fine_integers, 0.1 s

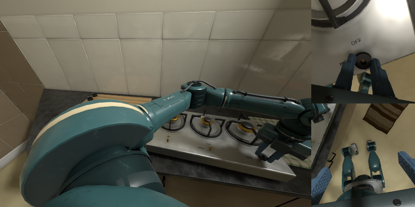R 403 -107 479, 0 0 -100, 0 -100 0, 110. L 534 57 109, 0 0 -100, 17 -99 0, 25. Base. Head 60 34. Camera 73 77 490, 41 72 -56, 87 -50 0
40262,-10734,47932,-31412,20,-7,11000,53366,5696,10894,-31277,-2664,-65,2546,0,0,0,10508,5992

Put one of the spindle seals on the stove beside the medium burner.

40268,-10736,47918,-31413,19,-7,11000,53367,5695,10694,-31275,-2666,-69,1840,1,2,0,10504,5992
